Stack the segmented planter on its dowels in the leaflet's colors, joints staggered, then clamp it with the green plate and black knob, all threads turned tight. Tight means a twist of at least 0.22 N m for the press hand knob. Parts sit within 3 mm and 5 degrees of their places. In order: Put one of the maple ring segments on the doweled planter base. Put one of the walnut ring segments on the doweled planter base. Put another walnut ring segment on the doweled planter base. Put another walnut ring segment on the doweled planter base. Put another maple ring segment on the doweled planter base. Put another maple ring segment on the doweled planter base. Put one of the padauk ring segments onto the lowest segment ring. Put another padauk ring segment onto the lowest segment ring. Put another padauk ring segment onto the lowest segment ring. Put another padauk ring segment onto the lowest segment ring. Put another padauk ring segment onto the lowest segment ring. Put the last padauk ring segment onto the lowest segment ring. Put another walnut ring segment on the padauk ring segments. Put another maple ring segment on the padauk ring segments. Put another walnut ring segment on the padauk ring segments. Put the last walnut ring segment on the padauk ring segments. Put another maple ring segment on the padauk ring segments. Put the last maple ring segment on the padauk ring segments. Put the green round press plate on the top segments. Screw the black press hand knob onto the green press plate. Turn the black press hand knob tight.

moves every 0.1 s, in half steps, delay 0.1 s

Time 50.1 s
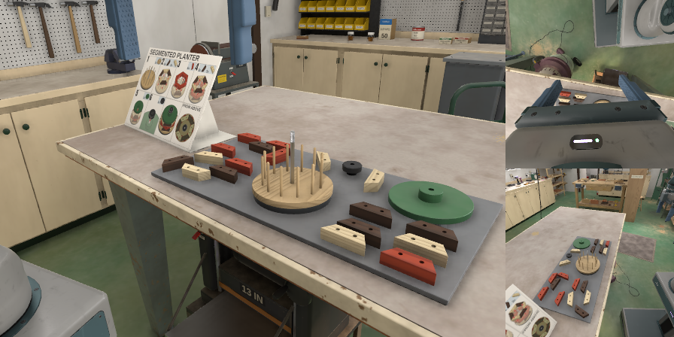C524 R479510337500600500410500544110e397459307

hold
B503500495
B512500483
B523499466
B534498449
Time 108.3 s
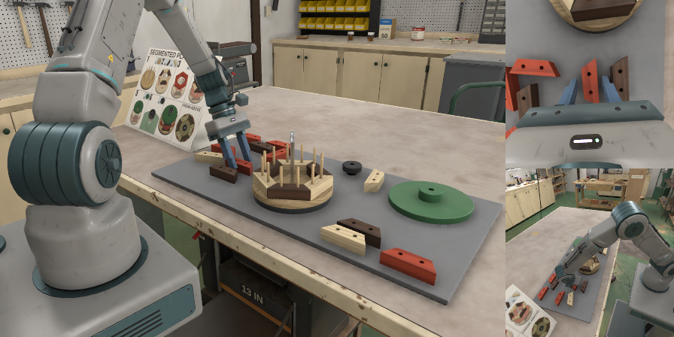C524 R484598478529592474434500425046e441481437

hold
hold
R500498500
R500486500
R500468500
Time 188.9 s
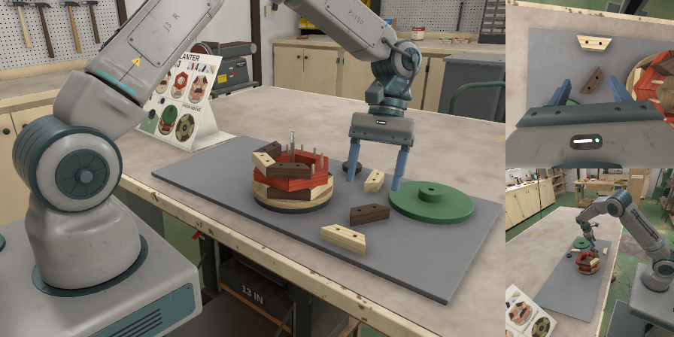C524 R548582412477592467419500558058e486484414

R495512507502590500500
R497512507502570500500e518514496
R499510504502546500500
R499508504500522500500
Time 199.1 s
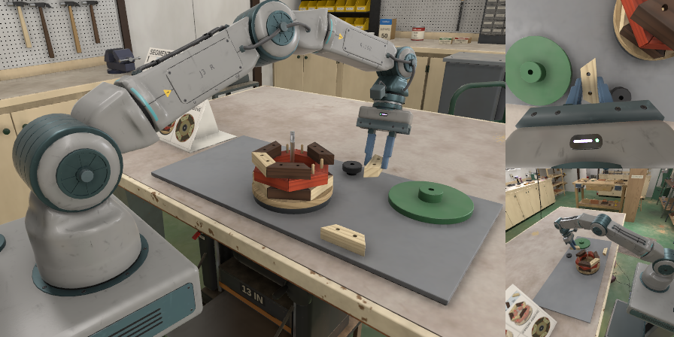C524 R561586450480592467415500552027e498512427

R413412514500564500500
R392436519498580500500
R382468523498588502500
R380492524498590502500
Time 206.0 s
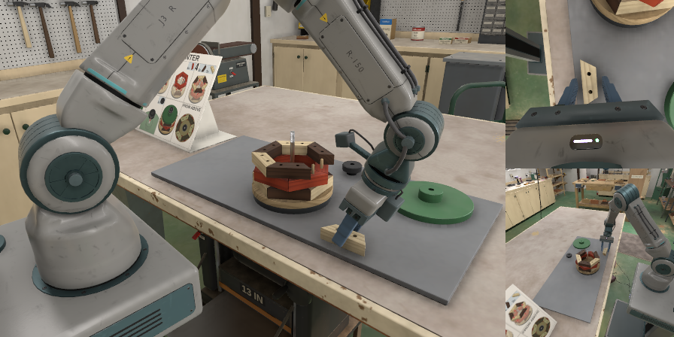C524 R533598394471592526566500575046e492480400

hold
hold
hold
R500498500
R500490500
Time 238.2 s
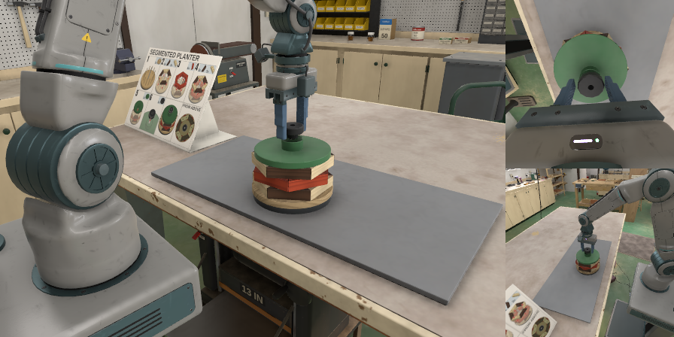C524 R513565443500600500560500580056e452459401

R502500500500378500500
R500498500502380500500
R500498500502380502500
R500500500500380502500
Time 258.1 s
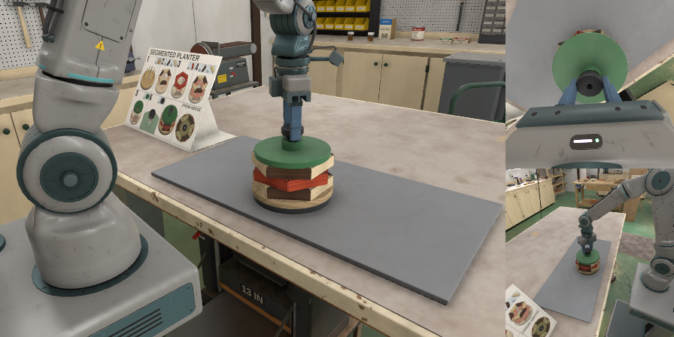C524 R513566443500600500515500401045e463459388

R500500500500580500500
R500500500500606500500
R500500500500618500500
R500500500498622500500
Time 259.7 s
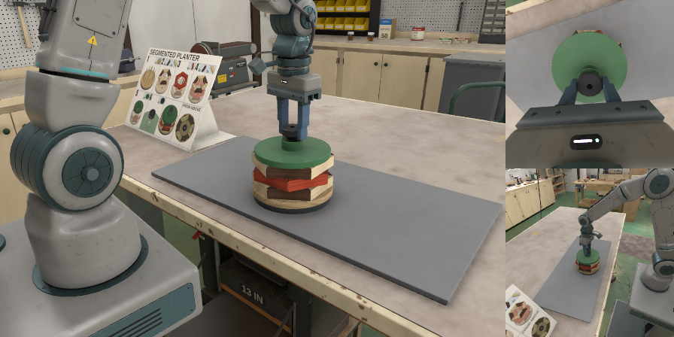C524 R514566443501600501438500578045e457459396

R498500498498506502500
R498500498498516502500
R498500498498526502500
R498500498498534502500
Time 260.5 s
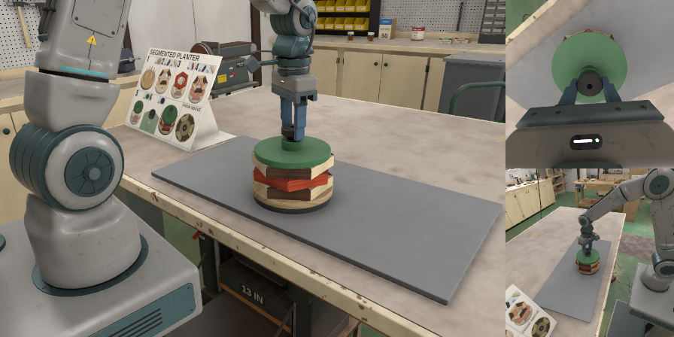C524 R514566443501600501465500594045e456459397

R496500499498538502500
R496500499498538502500
R496500499498536502500
R496500499498536502500
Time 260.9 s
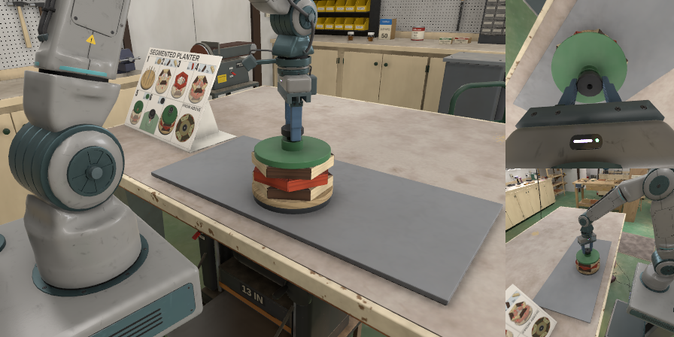C524 R514566443501600501492499600045e455459398

R496500499498538502500
R496500499498538502500
R496500501498538502500
R496500501498538502500
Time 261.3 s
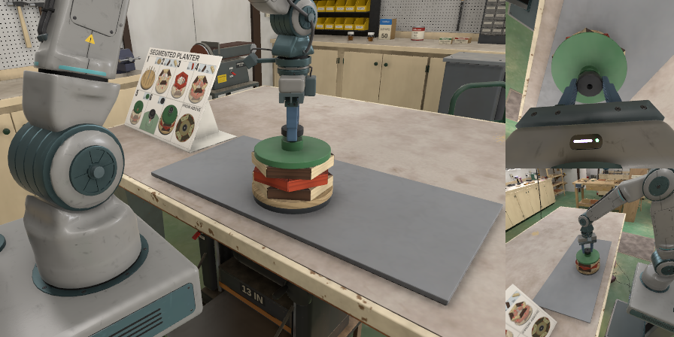C524 R514566443501600501520499598045e454459399

R496500501498538502500
R496500501498538502500
R496500501498538502500
R500500500500494500500
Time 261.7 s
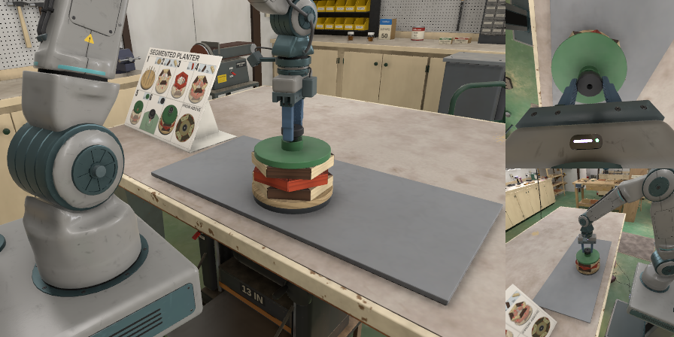C524 R514566443501600500545499589045e454459400

hold
hold
hold
hold
R498500500500502500500
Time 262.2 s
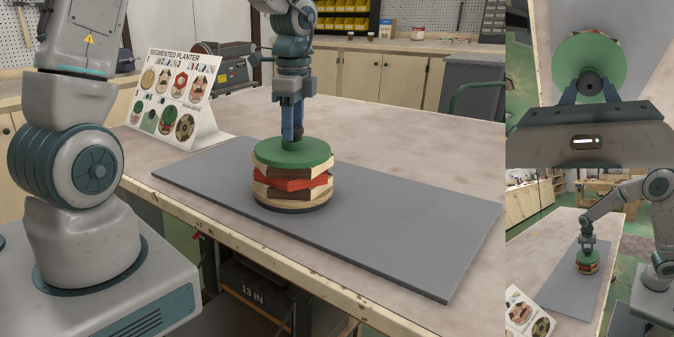C524 R514566443501600500544499590045e454459400

R498500500500508500500
R498500500500512500500
R498500500500514500500
hold
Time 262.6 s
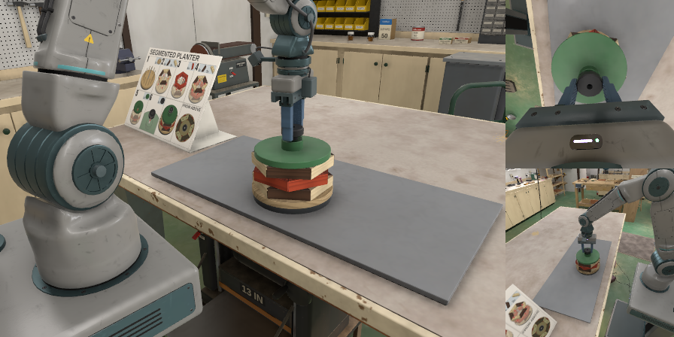C524 R514566443501600500548499588045e454459400

hold
R500500500500500500500
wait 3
R500500500500500500521
hold
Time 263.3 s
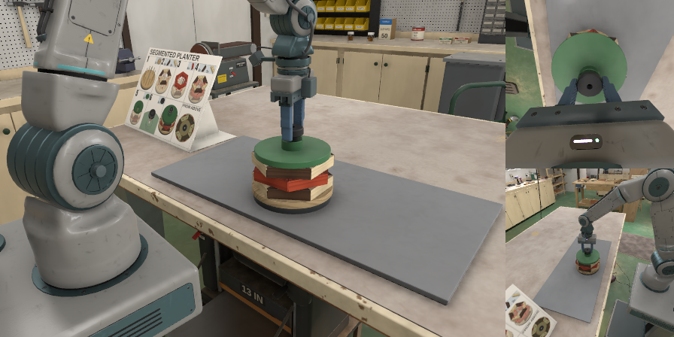C524 R514566443501600500549499587045e453459400

hold
hold
R500498500
R500488500500502500500
R500474500
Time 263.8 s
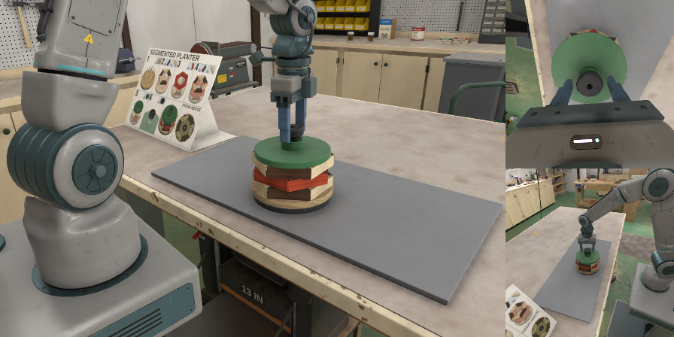C524 R514566443501600500550499587066e453459400

R498446498
R495420495500500500516
R480406482
R464406465500500500527
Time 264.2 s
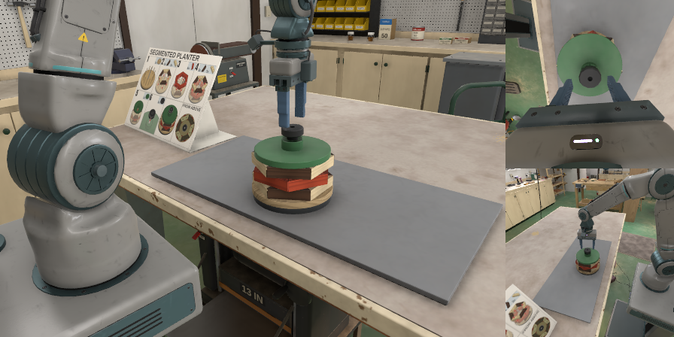C524 R513555442501600501550499586075e450457395

R449424452
R444448447498500500508
R452476455
R467492468
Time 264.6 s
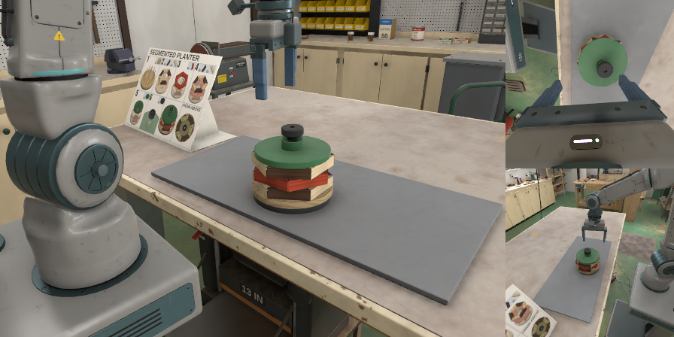C524 R504539434501600501550499586110e440452379

R482500483
hold
hold
hold
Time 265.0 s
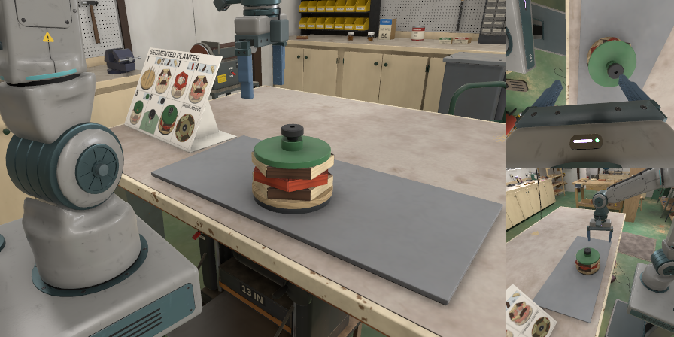C524 R499538429501600500550499586110e437452373

hold
hold
hold
hold
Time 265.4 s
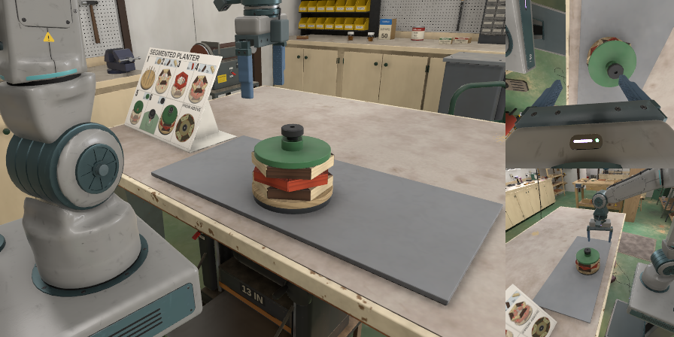C524 R499538429501600500550500586110e437452374

hold
hold
hold
hold
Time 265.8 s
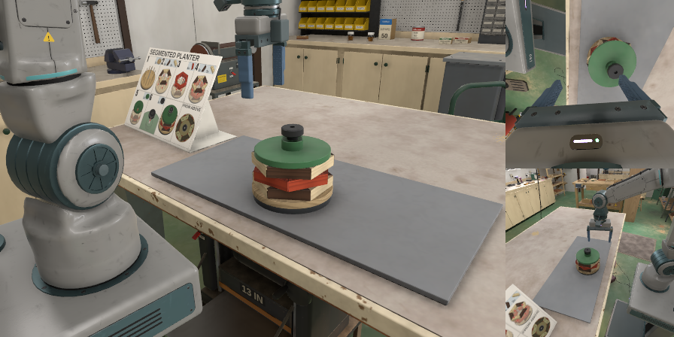C524 R499539429501600500550500586110e437452374

done
